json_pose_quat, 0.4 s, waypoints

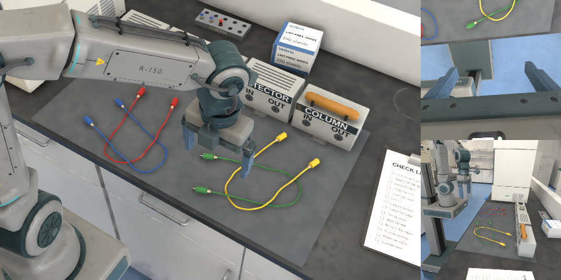R 339 -232 1085, 0 0 -100, 0 -100 0, 110. Base. Camera -119 -475 1804, 53 30 -79, 52 -85 3
{"arm": {"position": [0.339, -0.232, 1.085], "rotation": [0.000, 1.000, 0.000, 0.000], "gripper": 0.110}, "base": [0.000, 0.000, 0.000]}

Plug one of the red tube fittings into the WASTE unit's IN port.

{"arm": {"position": [0.376, -0.174, 1.054], "rotation": [-0.002, 1.000, 0.017, 0.017], "gripper": 0.089}}
